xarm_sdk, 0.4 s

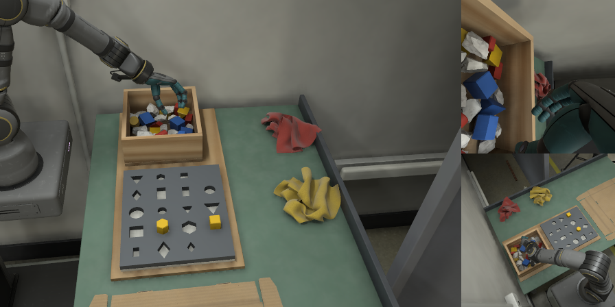R 460 161 142, 27 -44 -85, 86 50 1, 38, tips 13 14 104, 18 65 105, 4 65 105. Base. Camera 421 -851 897, 15 72 -67, 99 -16 5
arm.set_servo_cartesian([459.8, 161.0, 142.1, 179.1, 31.4, 119.8])
arm.set_gripper_position(405)
arm.move_thumb(12.6, 14.0, 104.5)
arm.move_index(17.6, 64.9, 105.0)
arm.move_middle(3.8, 65.0, 105.1)
base.move(0.0, 0.0, 0.0)

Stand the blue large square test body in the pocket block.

arm.set_servo_cartesian([455.4, 235.1, 110.8, 179.5, 25.4, 127.2])
arm.set_gripper_position(408)
arm.move_thumb(12.7, 13.7, 104.5)
arm.move_index(17.6, 64.2, 104.9)
arm.move_middle(3.8, 65.1, 105.1)
